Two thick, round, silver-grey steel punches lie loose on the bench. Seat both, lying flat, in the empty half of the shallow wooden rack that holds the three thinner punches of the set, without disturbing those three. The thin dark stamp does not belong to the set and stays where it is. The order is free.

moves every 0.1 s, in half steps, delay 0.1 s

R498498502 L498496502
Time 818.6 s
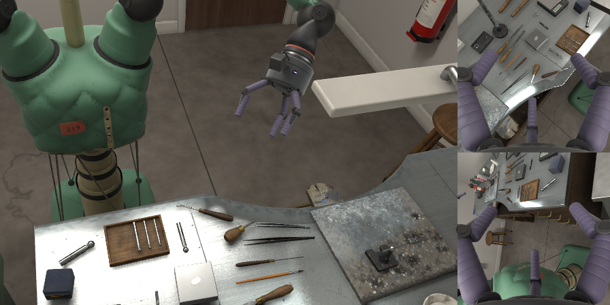C547 R388658406575549456438529427102e344564492 L533646406464563431407473524102e506571511

L490502499500502498500
L476510494500506496500
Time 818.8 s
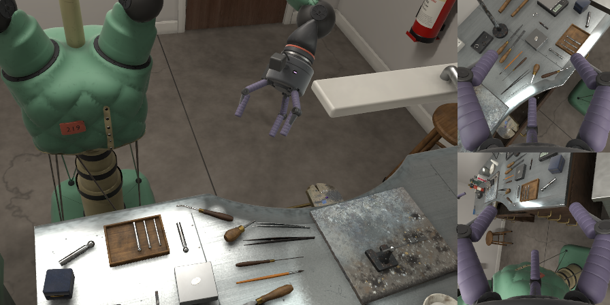C547 R388658406575549456438529427102e344564492 L533646406464563431407473524102e506571511

L457522485501512492500
L437534478501518488489
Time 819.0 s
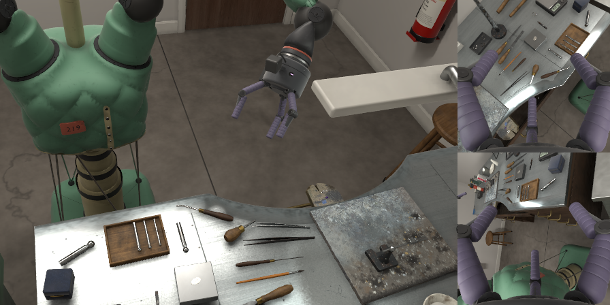C547 R388658406575549456438529427102e344564492 L530648405463564432407475527102e506571510

L420544473501524486500
L408552468499528484478
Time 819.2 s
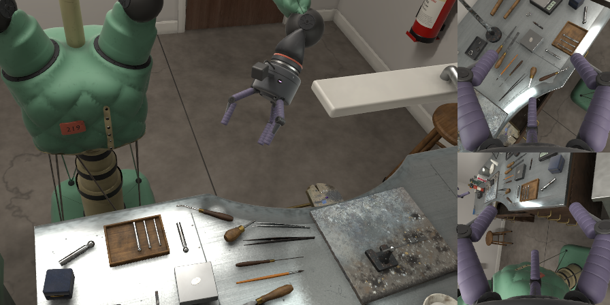C547 R388658406575549456438529427102e344564492 L525651403462565434408478532102e506572509

L402556466499532482500
L400556465497534480467
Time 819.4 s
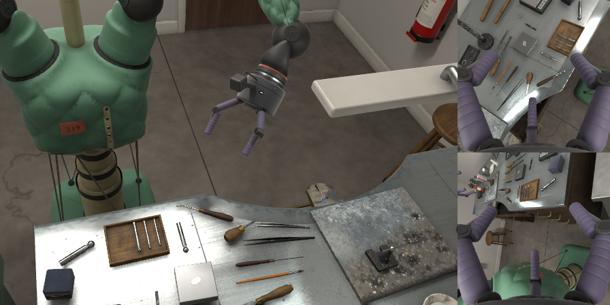C547 R388658406575549456438529427102e344564492 L516656399459567438410483540100e505572506

L400556465497534480500
L400556465495534480480
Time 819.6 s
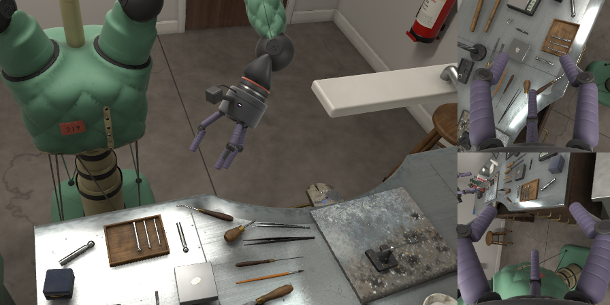C547 R388658406575549456438529427102e344564492 L507662396457570442414489550070e505574501

L402556466495534478500
L402558468493534478486
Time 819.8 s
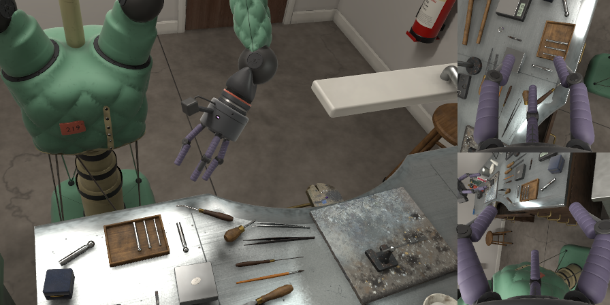C547 R388658406575549456438529427102e344564492 L498668392456572446420495559058e504575497

L402556466493534478500
L402556466493534480486
